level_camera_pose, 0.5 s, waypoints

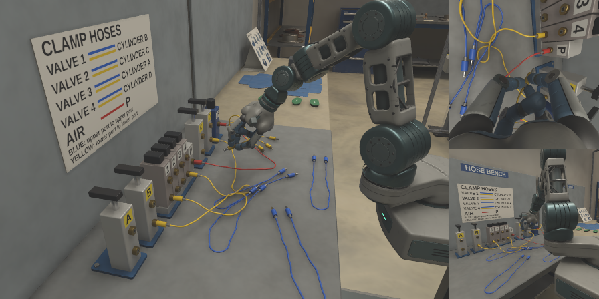R 41 472 942, -51 85 14, -29 -33 90, 3, tips 0 -10 157, 23 0 159, 0 12 159, 23 0 99. Base. Camera 606, 0 46 89, 100 1 0
R510618486449585514471467590003t500500500i500500500m500500500r500500500 B500500500

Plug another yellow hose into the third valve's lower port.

R496628458434572519523495597000t500506497i498500499m500487494
